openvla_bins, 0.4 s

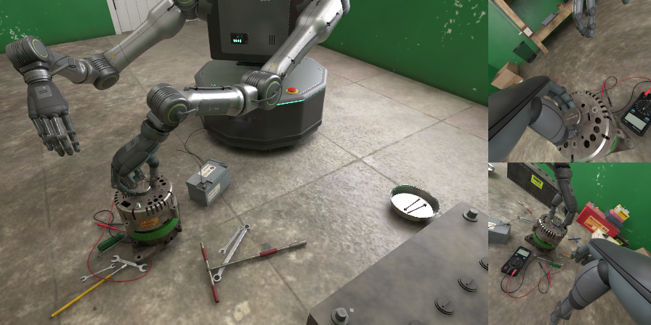R -508 -75 878, 4 78 62, 51 52 -69, 114, tips 18 -13 147, 25 124 148, 5 125 149, -15 125 145, -33 123 122. L -271 61 788, 5 79 61, 93 -26 26, 34, tips 18 -29 148, 29 -81 149, 8 -80 149, -12 -51 67, -26 -50 60. Camera 761, -3 -79 -62

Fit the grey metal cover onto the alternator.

128 128 128 128 128 128 255 128 128 128 128 128 128 128 128 128 128 128 128 128 128 128 128 132 132 128 128 128 42 128 128 128 128 128 128 128 128 128 128 128 128 128 128 128
